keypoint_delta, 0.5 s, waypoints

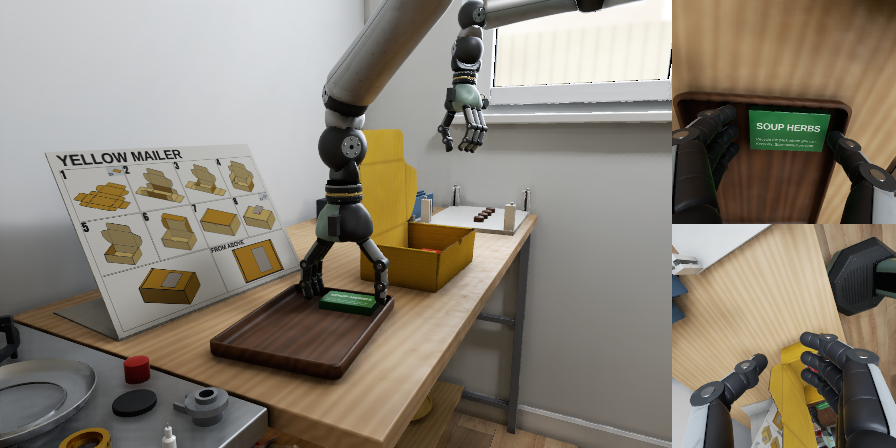R 308 44 1204, -8 99 -12, 63 -4 -78, 36, tips 0 -27 145, 23 26 146, 0 26 147, -23 26 146. L 16 262 744, 3 100 -2, 93 -3 -38, 98, tips 0 58 146, 23 -59 147, 0 -58 147, -23 -59 147. Base. Camera 1138, 0 20 98, 100 1 0

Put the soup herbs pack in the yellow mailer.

R500499499502501497496501504t500499500i500500500m500500500r500500500 L500502499499504500490498503t500502500i500500500m500500500r500500500 B500500500
